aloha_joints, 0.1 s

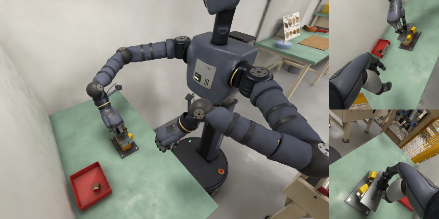R joints 84 34 -89 78 117 -66 -61, 563 -94 120, 0 -1 -100, -12 99 -1, 25, tips 15 27 124, 24 67 125, 6 67 125, -10 42 57, -22 41 52. L joints 82 62 -74 128 71 -69 35, 466 166 202, 0 0 -100, -84 54 0, 22, tips 15 -21 124, 16 -73 125, 7 -43 74, -10 -40 66, -22 -39 59. Torso joints 725. Base. Camera 688 466 737, -43 -60 -68, -81 59 -1
[1.422, 1.074, -1.286, 2.233, 1.244, -1.199, 0.617, 0.23, 0.015, -0.021, 0.124, 0.016, -0.073, 0.125, 0.007, -0.043, 0.074, -0.010, -0.040, 0.066, -0.022, -0.039, 0.059, 1.464, 0.594, -1.552, 1.353, 2.044, -1.157, -1.062, 0.26, 0.015, 0.027, 0.124, 0.024, 0.067, 0.125, 0.006, 0.067, 0.125, -0.010, 0.042, 0.057, -0.022, 0.041, 0.052, 0.725, 0.000, 0.000, 0.000]

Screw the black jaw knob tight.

[1.428, 1.073, -1.283, 2.230, 1.252, -1.203, 0.614, 0.23, 0.015, -0.021, 0.124, 0.016, -0.073, 0.125, 0.007, -0.044, 0.073, -0.010, -0.041, 0.065, -0.021, -0.039, 0.058, 1.518, 0.675, -1.635, 1.516, 1.928, -0.939, -0.697, 0.10, 0.016, 0.039, 0.120, 0.023, 0.060, 0.123, 0.006, 0.062, 0.123, -0.011, 0.043, 0.056, -0.021, 0.041, 0.052, 0.722, 0.000, 0.000, 0.000]
